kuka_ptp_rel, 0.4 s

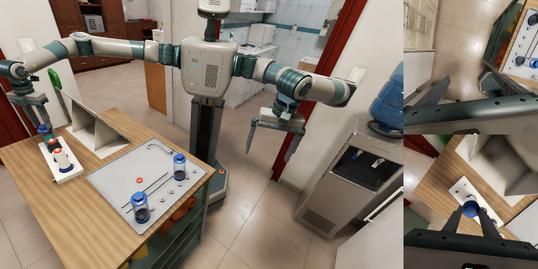R joints 106 69 -115 70 -81 82 -11, 587 -666 185, 0 0 -100, -18 98 0, 50. L joints 94 55 -78 103 -85 104 -131, 587 345 298, 0 0 -100, 0 -100 0, 128. Torso joints 754. Base. Camera 1125 201 727, -79 -15 -60, -24 97 8

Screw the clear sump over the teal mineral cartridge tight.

R: PTP_REL {A1 -1.99, A2 0.38, A3 3.20, A4 0.27, A5 -1.45, A6 0.93, A7 -45.35}
